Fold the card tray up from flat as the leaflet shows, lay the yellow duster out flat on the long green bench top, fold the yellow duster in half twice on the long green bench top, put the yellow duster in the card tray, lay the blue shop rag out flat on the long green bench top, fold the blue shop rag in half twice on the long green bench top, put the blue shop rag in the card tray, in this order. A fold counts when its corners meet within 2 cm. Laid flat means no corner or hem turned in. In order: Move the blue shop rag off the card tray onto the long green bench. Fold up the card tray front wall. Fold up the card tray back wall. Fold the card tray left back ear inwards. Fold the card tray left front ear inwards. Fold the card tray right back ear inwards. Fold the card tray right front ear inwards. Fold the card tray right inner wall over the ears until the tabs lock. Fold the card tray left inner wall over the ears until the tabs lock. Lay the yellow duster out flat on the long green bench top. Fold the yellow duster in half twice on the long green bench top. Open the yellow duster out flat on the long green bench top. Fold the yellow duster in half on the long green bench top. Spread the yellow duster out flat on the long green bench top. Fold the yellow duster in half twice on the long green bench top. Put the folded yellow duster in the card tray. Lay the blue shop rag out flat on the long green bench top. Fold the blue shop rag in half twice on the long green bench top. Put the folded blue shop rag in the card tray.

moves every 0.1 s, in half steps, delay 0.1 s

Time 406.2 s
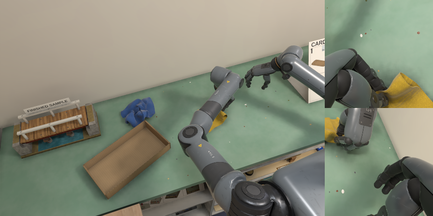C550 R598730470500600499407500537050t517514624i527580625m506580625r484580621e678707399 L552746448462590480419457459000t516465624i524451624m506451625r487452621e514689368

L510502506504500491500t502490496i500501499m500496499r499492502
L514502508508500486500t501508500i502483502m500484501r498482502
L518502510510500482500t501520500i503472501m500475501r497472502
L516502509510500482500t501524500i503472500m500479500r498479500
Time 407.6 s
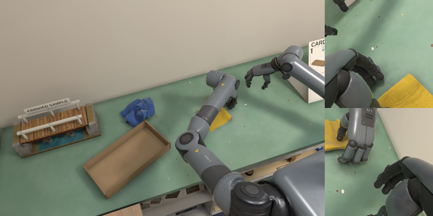C550 R598730470500600499407500537050t517514624i527580625m506580625r484580621e678707399 L559747451481598490413479456051t517487623i527420625m506420625r484420621e512694365

L496472498502500496500e486486496
L493458497502500494500
L486452496503498493500
L472456495503498493500
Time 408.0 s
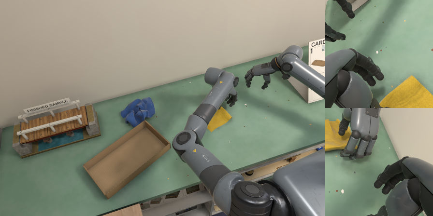C550 R598730470500600499407500537050t517514624i527580625m506580625r484580621e678707399 L558740451484598492412482455051t517487623i527420625m506420625r484420621e509691365

L461464495503498493500
L454476496502496496500
L448484494501496498500
L448486494501496498500
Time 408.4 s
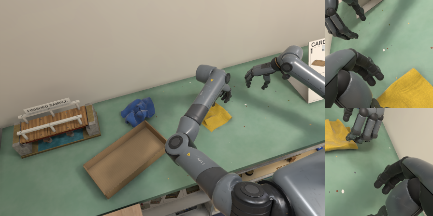C550 R598730470500600499407500537050t517514624i527580625m506580625r484580621e678707399 L549734450488599494413487453051t517487623i527420625m506420625r484420621e503690361

L446486495501496498500
L446488495501496498500
L446490495501496498500
L447490493501496498500
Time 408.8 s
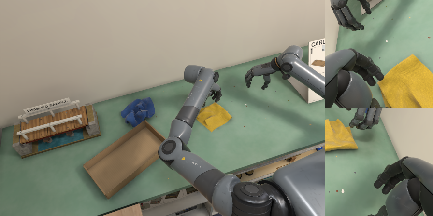C550 R598730470500600499407500537050t517514624i527580625m506580625r484580621e678707399 L538731449490599494414489450051t517487623i527420625m506420625r484420621e497690357

L447488493501496498500
L450488495
L458490498501498498500
L466492499
